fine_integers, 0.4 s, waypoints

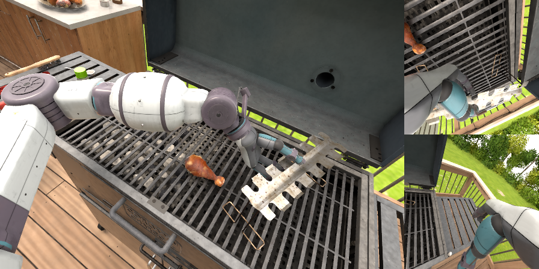R 754 80 403, 0 0 -100, 100 0 0, 119, tips 21 -13 152, 30 130 154, 6 130 155. L 721 441 232, 80 -61 0, 0 0 100, 27, tips 22 -34 153, 30 -81 154, 5 -81 154. Camera 366 212 652, 25 64 -73, 96 -24 12
75439,7987,40293,-22214,-22215,2,11900,2127,-1347,15194,2996,12958,15361,573,13027,15451,72114,44146,23199,14464,7206,7137,2722,2196,-3358,15285,3046,-8118,15425,537,-8122,15389

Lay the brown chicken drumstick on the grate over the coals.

75461,7917,40297,-22215,-22214,2,11900,2126,-1344,15195,2996,12954,15362,572,13022,15453,67889,47198,23106,14464,7204,7136,3678,2179,-2827,15285,3020,-8785,15427,536,-8789,15388
